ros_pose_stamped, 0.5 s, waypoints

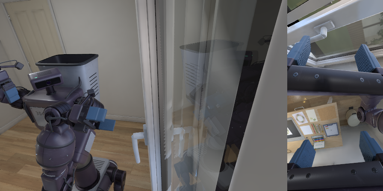R 314 48 1517, 0 0 -100, 0 100 0, 94. L 333 486 1470, -5 99 -10, 56 11 82, 94. Camera 710 730 1781, -84 -25 -47, -25 97 -7
right_pose: {position: {x: 0.3145, y: 0.0481, z: 1.5169}, orientation: {x: 0.000, y: -1.000, z: 0.000, w: 0.000}}
right_gripper: {position: 0.0940}
left_pose: {position: {x: 0.3332, y: 0.4861, z: 1.4698}, orientation: {x: -0.201, y: -0.713, z: -0.636, w: 0.216}}
left_gripper: {position: 0.0940}

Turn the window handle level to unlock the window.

left_pose: {position: {x: 0.3365, y: 0.4877, z: 1.4580}, orientation: {x: -0.350, y: -0.638, z: -0.531, w: 0.434}}
